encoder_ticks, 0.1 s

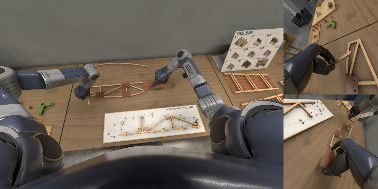R joints 35 44 -52 59 72 -94 -95, 489 -173 84, -1 4 -100, -23 97 4, 46, tips 15 5 124, 15 87 125, 6 45 63, -10 43 56, -22 42 51. L joints 39 80 -123 79 -111 90 -22, 449 335 80, 1 1 -100, 31 -95 -1, 4, tips 14 -37 124, 23 -56 125, 5 -56 125, -10 -43 56, -22 -42 51. Torso joints 737. Base. Head -6 63. Camera 97 -6 718, 45 -5 -89, -10 -100 0
2447,2544,1462,2724,2863,980,970,46,15,5,124,15,87,125,6,45,63,-10,43,56,-22,42,51,2486,2958,644,2943,781,3067,1799,4,14,-37,124,23,-56,125,5,-56,125,-10,-43,56,-22,-42,51,737,0,0,2048,1983,2764

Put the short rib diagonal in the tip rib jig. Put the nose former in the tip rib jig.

2447,2544,1462,2724,2863,980,970,31,15,14,125,15,79,125,6,45,63,-11,42,56,-21,42,51,2460,2934,665,2988,818,3122,1930,0,14,-46,122,22,-52,123,6,-52,123,-11,-43,56,-21,-42,51,737,0,0,2048,1983,2764
